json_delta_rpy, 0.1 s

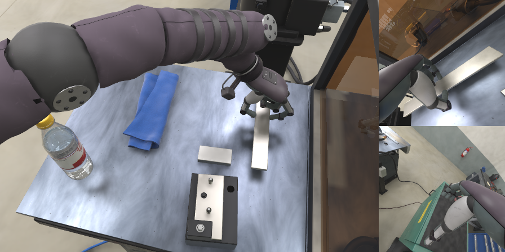R 475 -326 465, 0 0 -100, 100 0 0, 114, tips 15 -24 137, 21 109 141, 4 109 141, -13 110 136, -28 111 118. L 583 711 24, 2 0 -100, -100 -3 -2, 18, tips 16 -19 122, 16 -64 123, 6 -38 65, -9 -36 58, -23 -35 52. Camera 518 250 639, -15 54 -83, 97 23 -2

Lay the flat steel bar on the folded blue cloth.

{"left": {"position": {"x": -3.2, "y": 0.0, "z": 2.6}, "grip": 0.02}}
